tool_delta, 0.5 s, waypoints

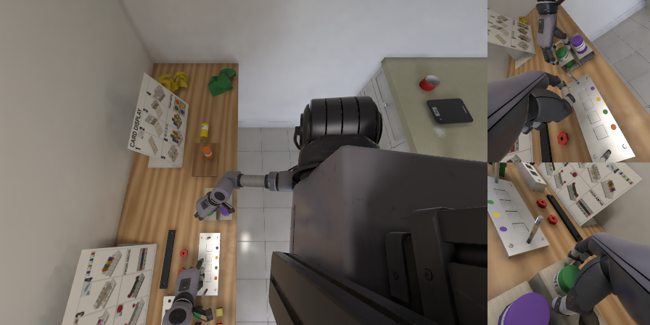R -164 910 75, 0 100 0, -86 0 -51, 60, tips 15 9 124, 24 84 125, 5 84 125, -11 40 66, -27 38 59. L -172 818 -184, 3 98 -21, 12 -21 -97, 0, tips 33 -78 95, 26 -110 121, 5 -40 64, -11 -37 59, -27 -36 54. Base. Camera 1854, 0 94 34, 100 0 0

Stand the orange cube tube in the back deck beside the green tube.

R491495450500500501500t500501500i500500500m500500500r500500500l500500500 L500501500t500500500i500500500m500500500r500500500l500500500 B500499500
